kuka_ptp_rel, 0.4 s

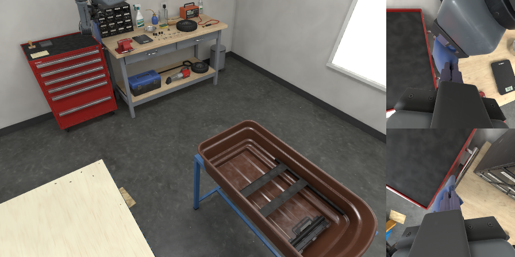R joints 69 39 -92 99 -62 -28 121, 507 -152 1155, 27 11 -96, 36 -93 0, 4. L joints 7 2 -40 101 -22 -62 26, 437 -118 1159, 43 -50 -76, -67 -73 10, 7. Torso joints 753. Base. Camera -1779 1496 2049, 40 -62 -68, -84 -55 0

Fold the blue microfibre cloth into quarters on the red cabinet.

R: GRIP(1.6)
L: PTP_REL {A1 0.07, A2 -0.09, A3 -0.19, A4 0.01, A5 0.17, A6 -0.14, A7 0.00}
L: GRIP(6.1)
